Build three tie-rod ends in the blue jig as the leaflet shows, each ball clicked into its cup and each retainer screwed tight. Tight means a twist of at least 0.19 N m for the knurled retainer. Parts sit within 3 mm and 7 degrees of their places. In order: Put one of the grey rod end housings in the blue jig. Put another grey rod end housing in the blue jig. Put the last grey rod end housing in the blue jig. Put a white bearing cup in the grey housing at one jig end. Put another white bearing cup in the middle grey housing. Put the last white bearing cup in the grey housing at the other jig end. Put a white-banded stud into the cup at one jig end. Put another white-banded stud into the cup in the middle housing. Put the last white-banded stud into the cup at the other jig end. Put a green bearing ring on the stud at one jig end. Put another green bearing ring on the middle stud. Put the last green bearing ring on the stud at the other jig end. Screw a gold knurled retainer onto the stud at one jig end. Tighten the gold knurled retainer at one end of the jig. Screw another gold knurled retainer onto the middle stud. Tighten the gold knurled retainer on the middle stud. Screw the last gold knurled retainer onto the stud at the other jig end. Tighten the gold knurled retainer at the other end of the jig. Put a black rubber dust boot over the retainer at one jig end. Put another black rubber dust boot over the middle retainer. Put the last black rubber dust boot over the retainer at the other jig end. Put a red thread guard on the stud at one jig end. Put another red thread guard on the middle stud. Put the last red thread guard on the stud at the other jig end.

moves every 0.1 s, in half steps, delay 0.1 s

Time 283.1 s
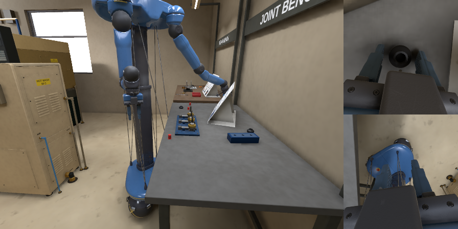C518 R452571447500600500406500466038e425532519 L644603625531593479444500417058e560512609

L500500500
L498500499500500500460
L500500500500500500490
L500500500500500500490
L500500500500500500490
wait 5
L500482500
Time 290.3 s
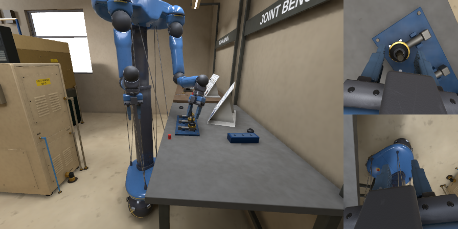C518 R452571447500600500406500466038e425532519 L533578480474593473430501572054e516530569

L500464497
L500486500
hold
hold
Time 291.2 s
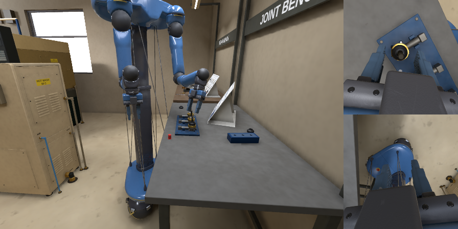C518 R451570444500600499406500466038e424532516 L532571477473592473430501572054e516530565

B529467502
B532464502
B533463502
B532465502
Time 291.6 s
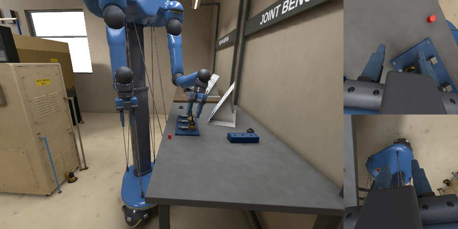C518 R449571422500600500406500465038e422532498 L530572456474593474430500571054e513530547

B529469502
B524474502
B517480502
B510488501
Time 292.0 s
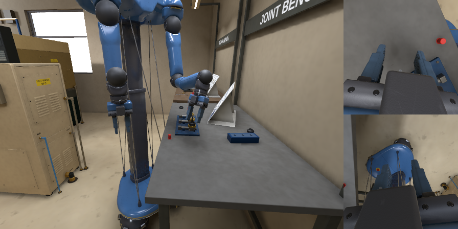C518 R448571404500600500406500465038e420532478 L528572439474593474430500571054e511530528

hold
hold
hold
hold
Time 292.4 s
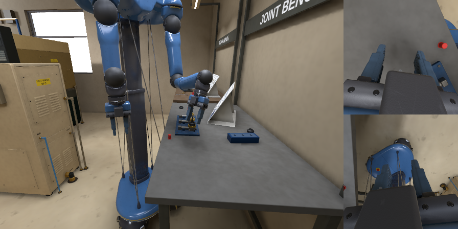C518 R447571402500600500407500464038e419532474 L528571437474593473430500571054e510530524

hold
hold
hold
hold
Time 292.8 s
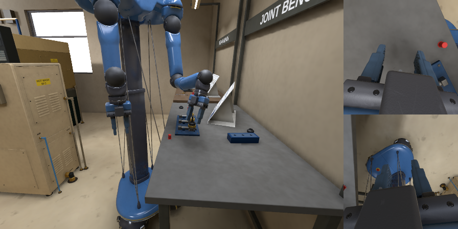C518 R447571402500600500407500464038e419532475 L528572437474593473430500571054e510530524

hold
L514502508500492500504
L530506513503480500500
L551512522507462500500
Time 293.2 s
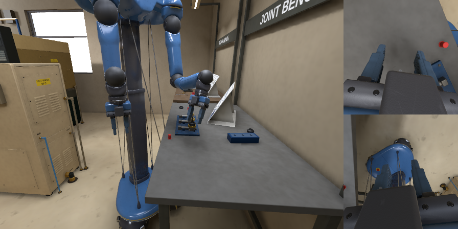C518 R447571403500600500407500464038e419532474 L530572438475593473426500568054e510530525

L572516528508448499500
L583518534510442497500
L588518537508440499500
L589520538508438499500
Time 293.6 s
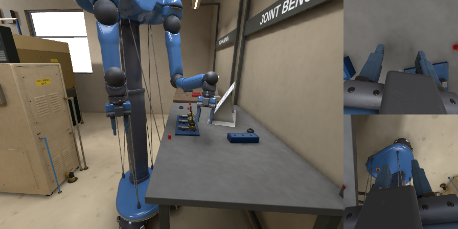C518 R447571402500600500407500464038e419532475 L546575444487595471406497534058e511530528

L591520540507438498500
L592520541505438496500
L592520541505438496500
L593520539502438497500
